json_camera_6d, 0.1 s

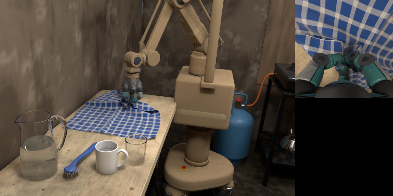R -80 10 1469, -4 94 35, -92 -17 36, 5, tips 0 -13 114, 11 6 114, -11 7 114. Camera 592, 4 -94 -35
{"arm": {"position": [-0.080, 0.010, 1.469], "rotation": [-0.393, 0.306, -0.867, -0.919, -0.173, 0.356], "gripper": 0.005, "thumb": [0.000, -0.013, 0.114], "index": [0.011, 0.006, 0.114], "middle": [-0.011, 0.007, 0.114]}}

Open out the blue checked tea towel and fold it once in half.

{"arm": {"position": [-0.075, 0.020, 1.490], "rotation": [-0.393, 0.306, -0.867, -0.919, -0.172, 0.356], "gripper": 0.000, "thumb": [0.000, -0.005, 0.107], "index": [-0.001, 0.000, 0.103], "middle": [0.002, 0.000, 0.101]}}
